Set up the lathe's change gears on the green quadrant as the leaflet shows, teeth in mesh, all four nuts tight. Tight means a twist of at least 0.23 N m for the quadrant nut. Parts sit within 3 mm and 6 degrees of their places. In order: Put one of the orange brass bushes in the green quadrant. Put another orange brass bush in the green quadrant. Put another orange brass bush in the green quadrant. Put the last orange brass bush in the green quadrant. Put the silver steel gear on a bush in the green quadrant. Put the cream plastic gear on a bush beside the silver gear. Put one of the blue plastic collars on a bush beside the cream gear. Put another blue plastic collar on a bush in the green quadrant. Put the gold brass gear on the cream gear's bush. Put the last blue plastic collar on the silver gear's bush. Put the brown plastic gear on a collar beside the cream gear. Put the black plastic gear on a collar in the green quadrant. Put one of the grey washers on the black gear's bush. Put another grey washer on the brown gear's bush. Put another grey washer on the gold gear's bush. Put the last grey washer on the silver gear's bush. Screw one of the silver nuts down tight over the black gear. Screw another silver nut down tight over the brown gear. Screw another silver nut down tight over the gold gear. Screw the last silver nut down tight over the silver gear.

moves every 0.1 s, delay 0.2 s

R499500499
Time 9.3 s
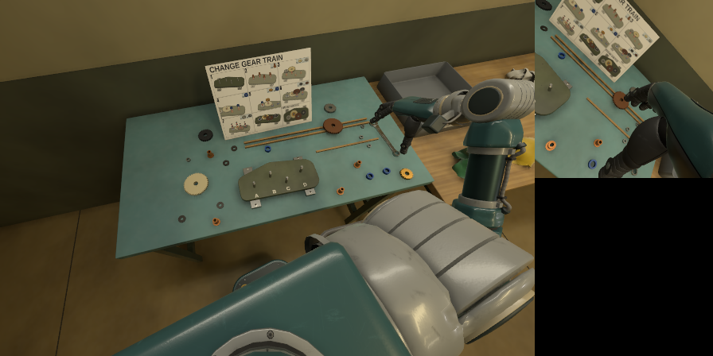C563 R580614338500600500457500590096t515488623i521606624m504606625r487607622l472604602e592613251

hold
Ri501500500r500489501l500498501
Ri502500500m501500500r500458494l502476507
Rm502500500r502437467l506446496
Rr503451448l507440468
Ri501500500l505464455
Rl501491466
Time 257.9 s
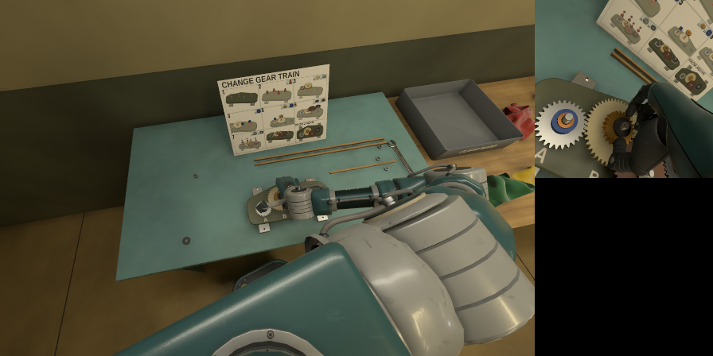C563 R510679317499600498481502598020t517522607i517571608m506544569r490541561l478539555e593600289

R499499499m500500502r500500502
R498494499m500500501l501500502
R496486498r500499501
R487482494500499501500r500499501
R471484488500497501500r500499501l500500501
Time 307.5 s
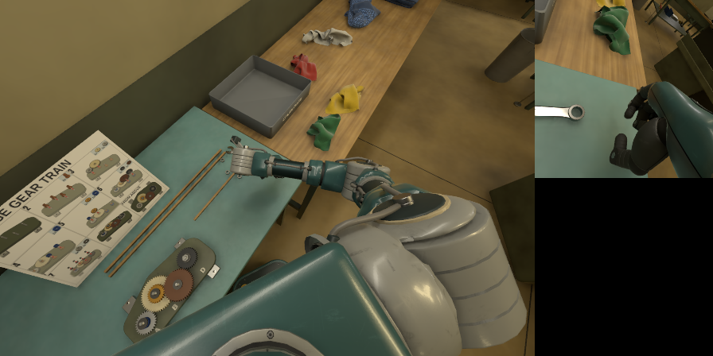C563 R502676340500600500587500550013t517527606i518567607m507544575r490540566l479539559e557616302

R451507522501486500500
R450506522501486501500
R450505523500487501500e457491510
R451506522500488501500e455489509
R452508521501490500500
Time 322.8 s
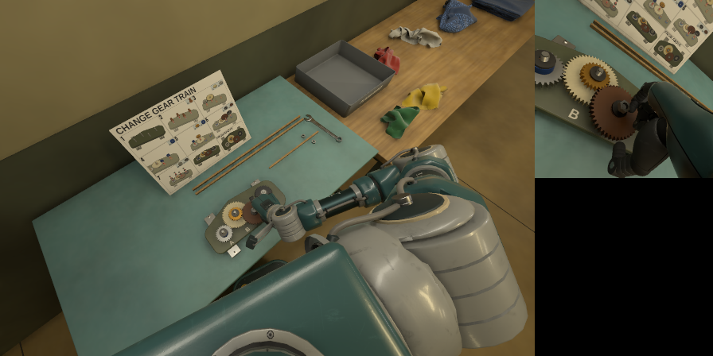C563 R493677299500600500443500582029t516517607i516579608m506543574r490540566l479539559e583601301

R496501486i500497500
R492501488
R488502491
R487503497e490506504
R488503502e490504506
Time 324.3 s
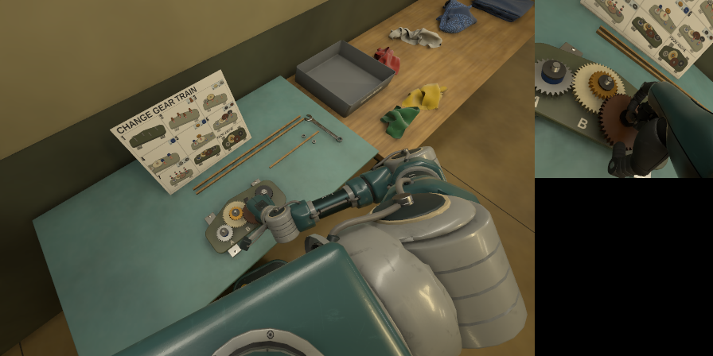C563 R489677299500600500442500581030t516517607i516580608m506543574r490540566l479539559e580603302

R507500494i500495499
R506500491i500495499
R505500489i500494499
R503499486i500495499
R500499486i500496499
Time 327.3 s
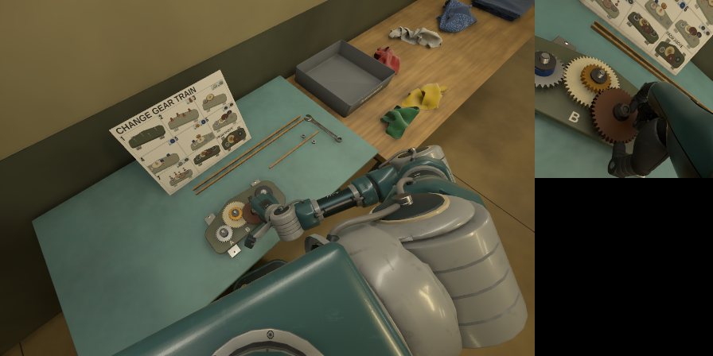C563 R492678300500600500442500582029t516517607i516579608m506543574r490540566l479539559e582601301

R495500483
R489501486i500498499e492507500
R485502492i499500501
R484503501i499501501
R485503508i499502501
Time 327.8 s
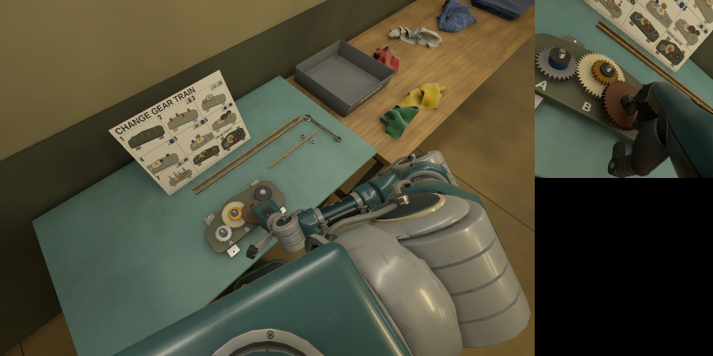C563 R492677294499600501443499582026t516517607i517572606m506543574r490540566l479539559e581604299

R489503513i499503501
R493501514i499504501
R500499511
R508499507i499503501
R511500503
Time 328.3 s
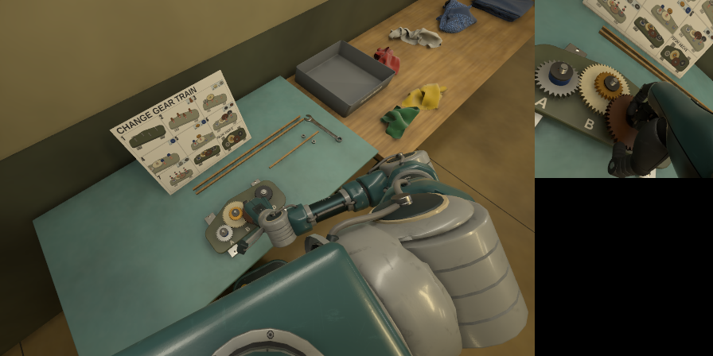C563 R487678297500600500442500582027t516517607i517574607m506543574r490540566l479539559e577606301

R512501502i500499500
R512501498
R511501494
R508501488i500496500
R506501484i500496500e503499498
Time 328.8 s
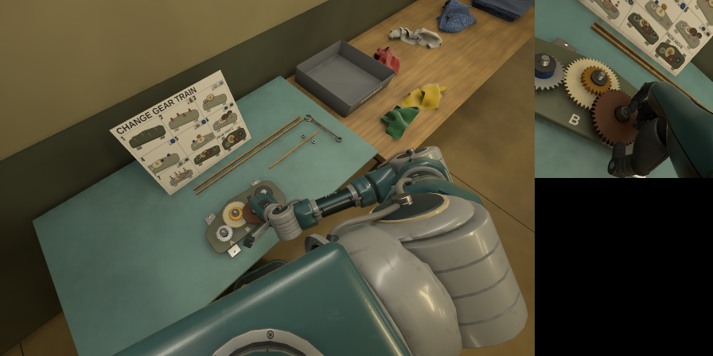C563 R491678300500600500442500582029t516517607i516579608m506543574r490540566l479539559e582602301

R501501482
R496501484i500497499
R490501487i500498499
R484501490
R481502498
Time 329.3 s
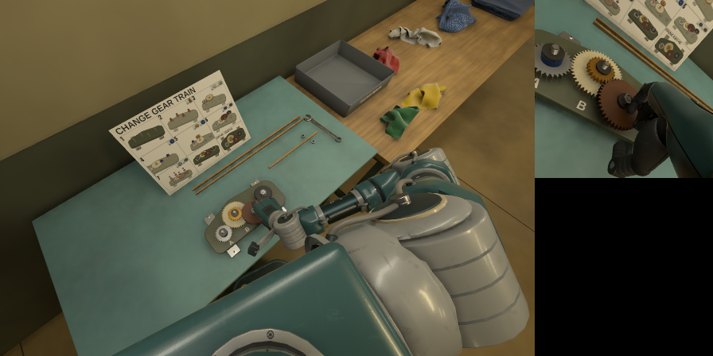C563 R494678296500600501443499582028t516517607i516576608m506543574r490540566l479539559e582602300

R483503506i499502502
R488502512i499503502
R493501514i499503502
R500500511i499503501
R507500506
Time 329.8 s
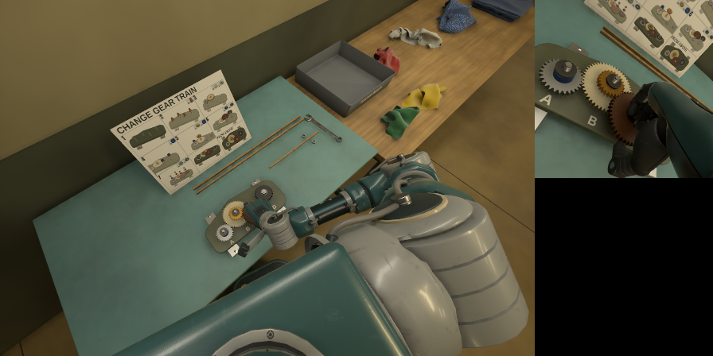C563 R488678295500600500442499582027t516517607i516574607m506543574r490540566l479539559e578606301

R511500502
R513501501
R513501498
R511501494i500497499
R509501489
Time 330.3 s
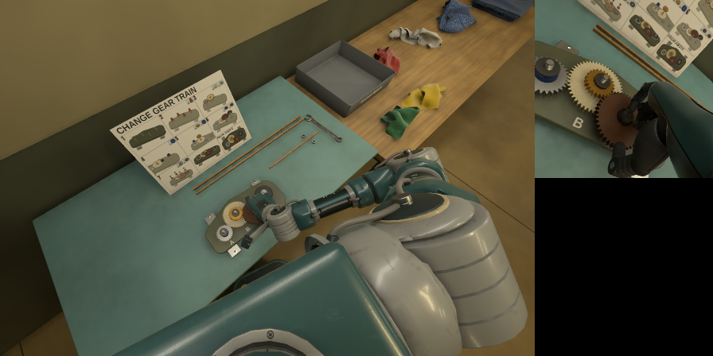C563 R490678300500600500442500582029t516517607i516580608m506543574r490540566l479539559e581603301

R507501484i501495499
R502501482e500502498
R496500483i500496499
R489499487
R485500490i500498500
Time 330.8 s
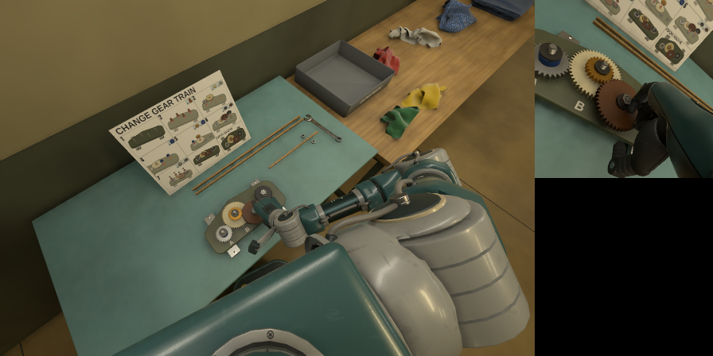C563 R494678296500600500443500582028t516517607i516577608m506543574r490540566l479539559e583602299

R484502498i500500501
R485503506i500501501
R488502511
R492501514i499504502
R499500511
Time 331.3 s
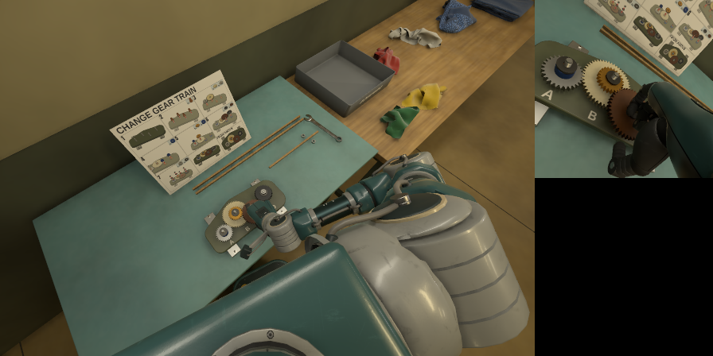C563 R489678295500600501442499582026t516517607i517573606m506543574r490540566l479539559e579606301

R506500506i499503501
R508501502
Ri499500500
hold
hold
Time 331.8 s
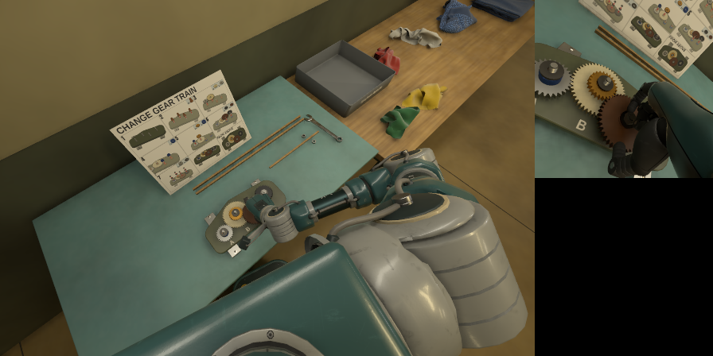C563 R488678300500600500442500582029t516517607i516579608m506543574r490540566l479539559e579604302

Ri499498500
R502501498i499497500
R505501499i499497499
R509500500
R512500498i500496499
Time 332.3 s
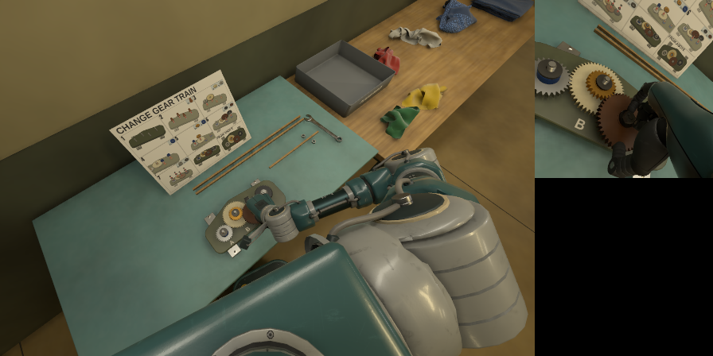C563 R489678300500600500442500582029t516517607i516579608m506543574r490540566l479539559e579604302

R511500494
R509500490i500495499
R507499486
R503499483e502500498
R498500483
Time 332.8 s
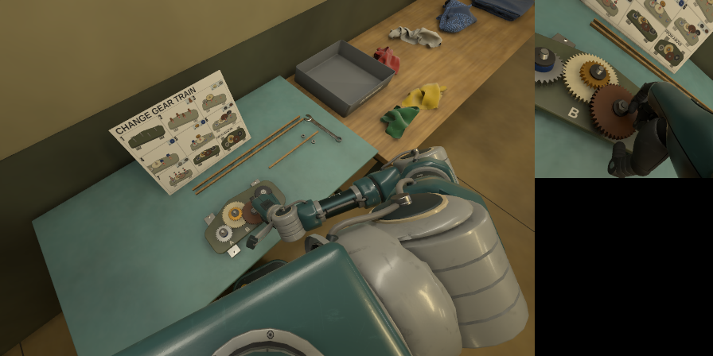C563 R493678299500600500443500582028t516517607i516577607m506543574r490540566l479539559e583601300

R493501488i499500500
R489501492
R485502499i499502501
R484502506i499503501
R487501511500500499500
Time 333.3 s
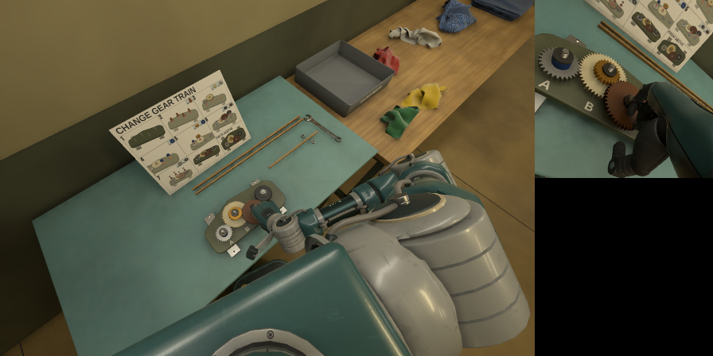C563 R492678293500600500443500582026t516517607i517573607m506543574r490540566l479539559e581604299

R491501514i499504501
R497501514
R506501511i498504502
R512501506i499503501
R515501504i499501501
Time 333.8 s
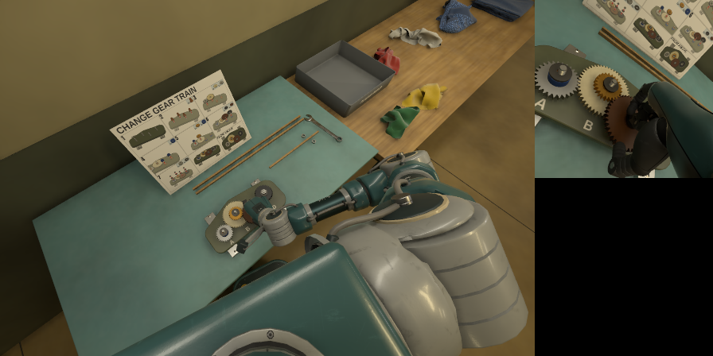C563 R487678298500600500442500582028t516517607i516576607m506543574r490540566l479539559e578605302

R515501501i499499500
R512501496i499497500
R509501492
R507501487i500496500
R503501485i500496499e502500498
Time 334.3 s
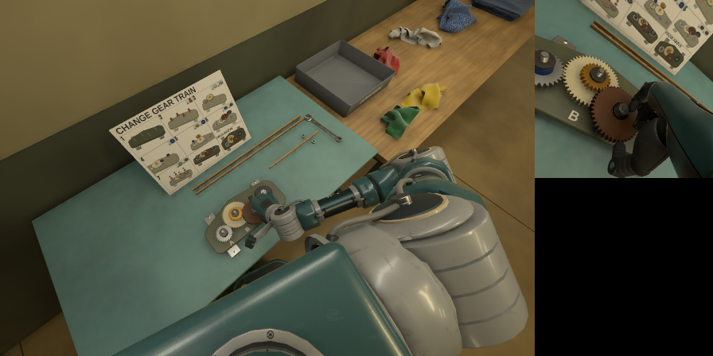C563 R492678300500600500442500582030t516517607i515580608m506543574r490540566l479539559e582602301

R499501484
R492500487
R487501490
R483501498
R483503506
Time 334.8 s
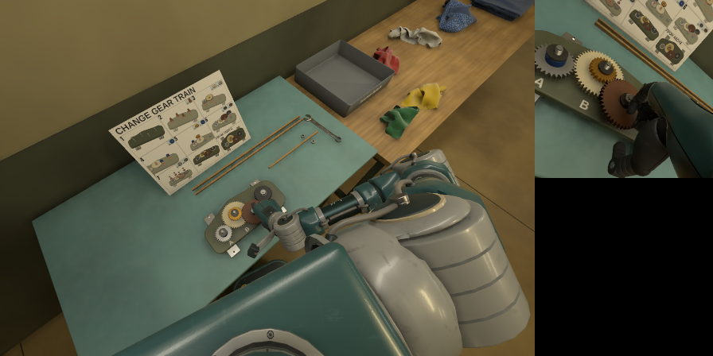C563 R493678294500600501443499582027t516517607i516575607m506543574r490540566l479539559e582603299

R487502512i499502501
R491501514
R498500513i499503501
R506499510i499504501
R512499507
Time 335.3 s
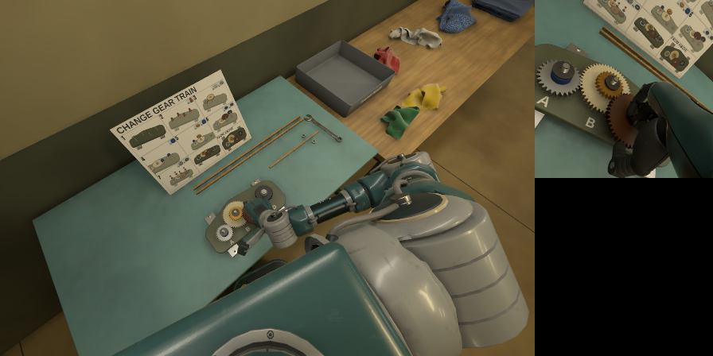C563 R488678296500600500442500582026t516517607i517574607m506543574r490540566l479539559e578606301

R516500508i497504501
R518501508i497503500
R520501506
R521502503i495499499
R521503499e508494498
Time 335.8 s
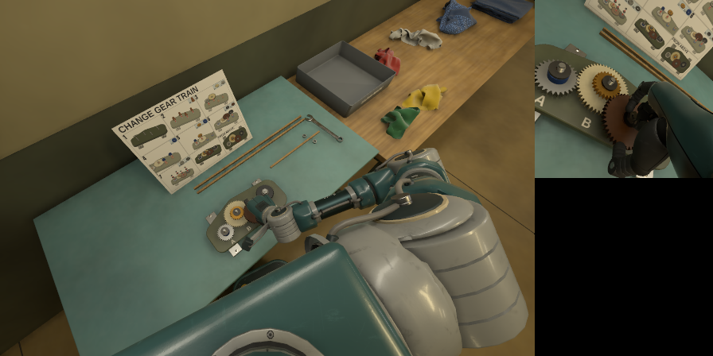C563 R489678298499600499440500580029t516517607i519578609m506543574r490540566l479539559e582603302

R519503496i493492498
R515503493i493487497
R509503493i493482496
R502503496i495482496
R489502501i497493499
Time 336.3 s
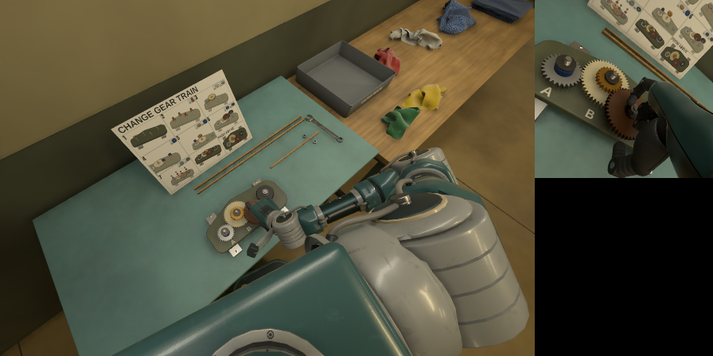C563 R493677294499600500439499579033t516517607i519587609m506543574r490540566l479539559e584602300

R482502506
R483502510i496500500
R488501515i495503501
R497500515i496504501
R507499510i495504501
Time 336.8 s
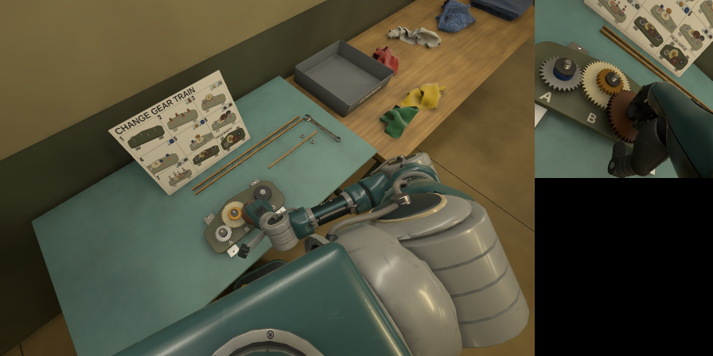C563 R487678295500600501442500582024t516517607i517570606m506543574r490540566l479539559e577606300

R511499504i496504500
hold
hold
hold
R499500498i497497499
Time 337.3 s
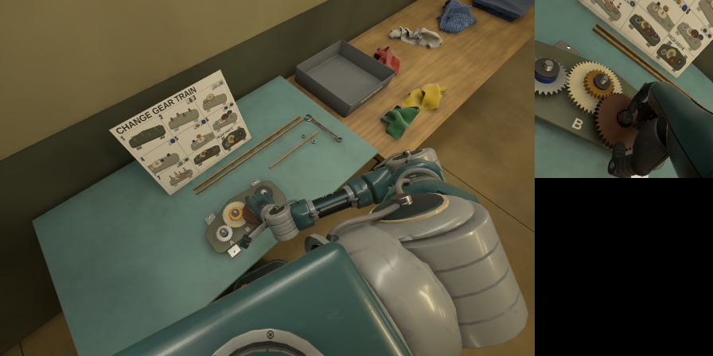C563 R489678300500600500442500582029t516517607i516578608m506543574r490540566l479539559e580604301

R498499501t501506500i499500500
R496498507i500499500
R494496510500495500500i500500501e499491510
R492495507500487500500i500501500
R494496504500482500500i500501500
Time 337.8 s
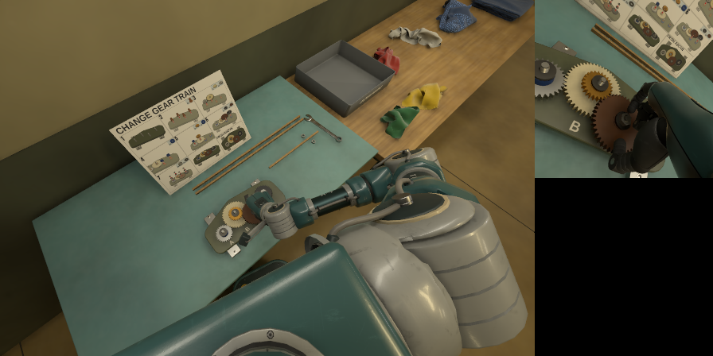C563 R488677302500600500442500581024t516522607i516578608m506543574r490540566l479539559e579604302

R497498500500480500500
R499499499500480500500t500497499i500497499r500500499
R499500499500480500500r500501500
R499500499500479500500t500501500i501493500
R500500499500479500500i501489500
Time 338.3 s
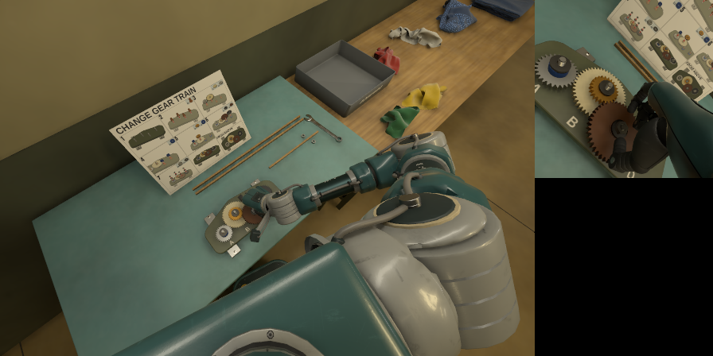C563 R486676304501600500419501558024t516522606i516578608m506543574r490540566l479539559e580597307

R499499499500480500500i500495500e499482513
R499499499499480500500i500495500
R499500499499480500500i500498500
R500503499500480500500t500503500
R500504498500484500500t501504500
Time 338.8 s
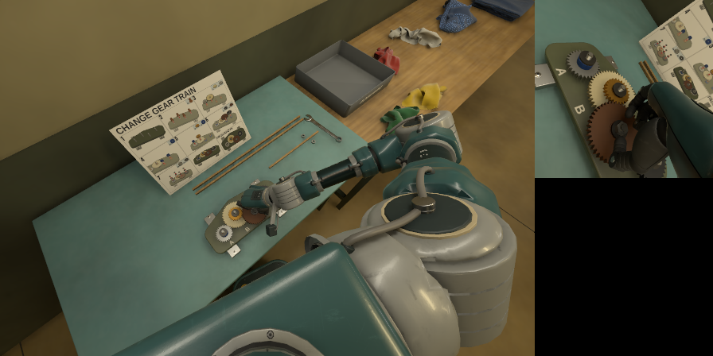C563 R486676304501600500403501524017t516524607i517568608m506543574r490541566l479539559e580589313

R500504498500492500500t500501499i500497499r500500499
R499503498t500501500i500499500r500499500
Rt500500499i500499500
Rt501504499i501497499m500500498r500500498l500500499
Rt501501500i500501500m500500501r499500500l501500500
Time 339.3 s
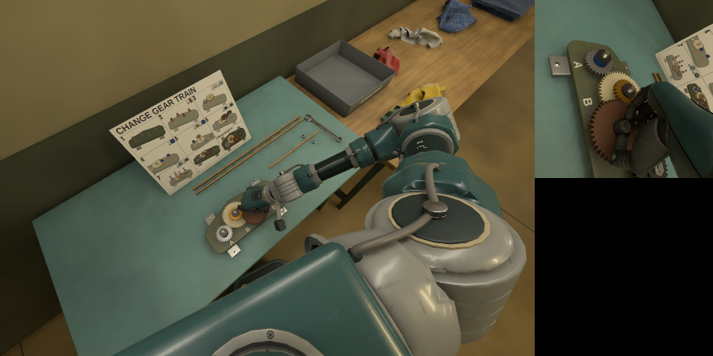C563 R486678303501600500400501506013t517526606i517565607m506543574r490540566l479539559e577584317

Rm500500501r500500501
Rt500503501i500496501r500500501l500500501
R499499499500501500500t500504500i500496500
R498499499500502500500t500504500i501495500
R499500499t500501500i500499500
